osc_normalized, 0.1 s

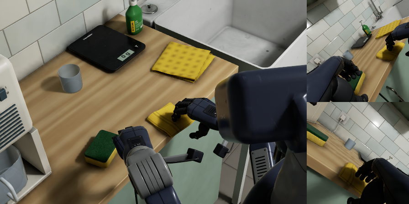R 442 -347 892, 54 1 -84, 84 0 54, 50, tips 15 14 124, 21 79 125, 4 79 125, -13 80 121, -28 82 109. L 428 -144 981, 28 -20 -94, -77 54 -34, 45, tips 15 -17 124, 21 -77 125, 4 -77 125, -12 -77 121, -28 -80 109. Camera -29 312 1785, 47 -53 -70, -78 -63 -4

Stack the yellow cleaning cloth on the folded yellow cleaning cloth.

[0.013, 0.000, -0.015, -0.003, -0.099, 0.000, -0.05, 0.000, 0.000, 0.000, 0.000, 0.000, 0.000, 0.000, 0.000, 0.000, 0.000, 0.000, 0.000, 0.000, 0.000, 0.000, 0.000, 0.000, 0.000, 0.000, 0.000, 0.000, 0.07, 0.000, 0.000, 0.000, 0.000, 0.000, 0.000, 0.000, 0.000, 0.000, 0.000, 0.000, 0.000, 0.000, 0.000, 0.000]
